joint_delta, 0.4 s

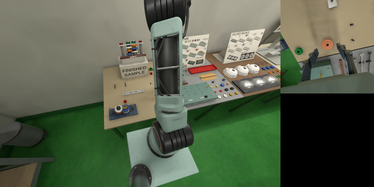R joints -2 36 -32 119 32 35 38, 410 -174 78, -1 0 -100, 100 0 -1, 76. Torso joints 380. Base. Camera -11 119 704, 54 -13 -83, -23 -97 0

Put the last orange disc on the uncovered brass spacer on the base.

R516536519498540471467500
